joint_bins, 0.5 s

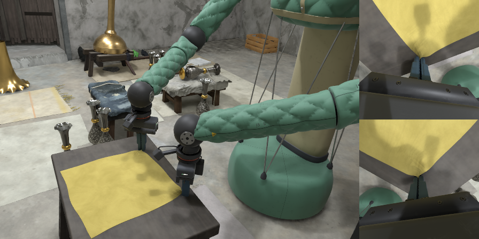R joints 36 11 -55 67 35 -83 -10, 790 -5 472, -1 0 -100, 78 -63 0, 2. L joints 42 38 -71 79 55 -71 2, 759 268 472, 0 0 -100, -62 -78 0, 2. Torso joints 646. Camera 1108 816 1055, -44 -77 -47, -88 48 5

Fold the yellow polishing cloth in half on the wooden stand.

133 137 134 161 133 100 136 0 137 141 135 158 135 105 135 0 128
